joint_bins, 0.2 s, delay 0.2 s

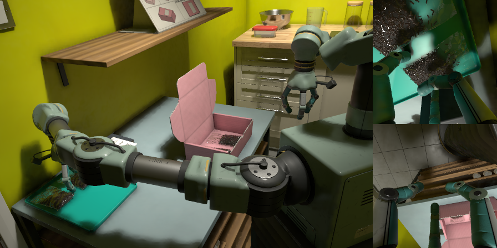R joints 104 35 -73 119 -117 133 129, 384 -139 943, 0 0 -100, 1 100 0, 47, tips 0 -32 146, 27 16 146, -27 16 146. L joints 99 61 -94 44 -121 113 -12, 515 619 824, 7 -8 -99, 74 67 0, 73, tips 0 -21 109, 49 -28 146, -49 -28 147. Torso joints 184. Base. Camera -357 476 1413, 85 -24 -48, -32 -94 -8

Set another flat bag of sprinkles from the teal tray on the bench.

128 128 128 128 128 128 128 84 128 128 128 128 128 128 128 128 128 128 128 128 128 128 128 128 122 128 128 129 126 129 128 132 131 129 128 128 128 128
